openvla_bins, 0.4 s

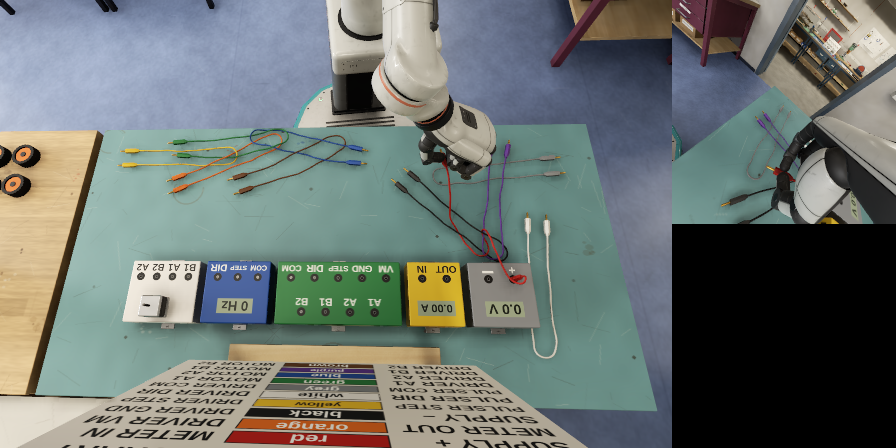R 229 -130 730, -2 38 92, 100 -3 3, 0, tips 25 53 155, 27 77 157, 9 64 89, -14 61 80, -31 59 73. Base. Camera 774, -5 -32 -95

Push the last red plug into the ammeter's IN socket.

119 147 113 84 129 135 0 128 128 128 128 128 128 128 128 128 128 128 128 128 128 128 128 128 128
